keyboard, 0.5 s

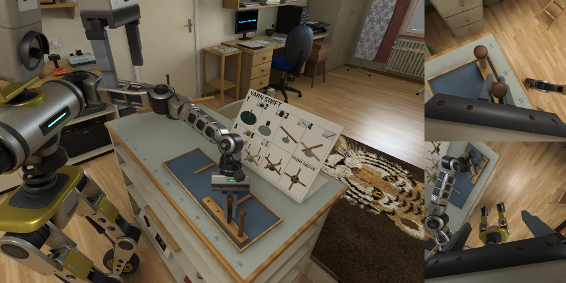R -154 131 419, 0 100 0, -8 0 -100, 110. L 51 580 463, -1 87 -50, -100 0 2, 14. Base. Camera 661, 0 57 82, 100 0 0

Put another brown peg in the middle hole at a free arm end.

L> a1 r77 w1 x14
